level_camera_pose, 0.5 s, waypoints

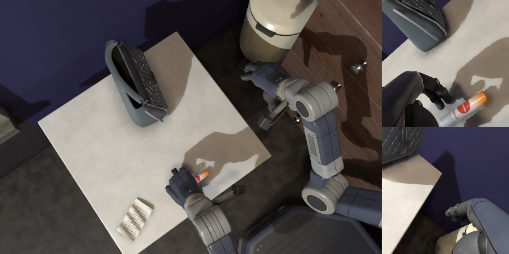R 178 976 308, 0 100 0, -58 0 81, 96, tips 15 -12 123, 21 106 124, 4 106 125, -13 107 122, -28 104 102. L -7 1087 74, 0 100 0, 58 0 -81, 36, tips 15 -21 124, 24 -73 125, 6 -72 125, -10 -40 66, -21 -39 60. Camera 1610, 0 98 21, 100 0 0
R545744327500600500442500581096t500500500i500500500m500500500r500500500l500500500 L498772268500600500558500419036t500500500i500500500m500500500r500500500l500500500

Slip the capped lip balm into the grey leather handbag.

L498773268500600500558500419036t500499500l500500501
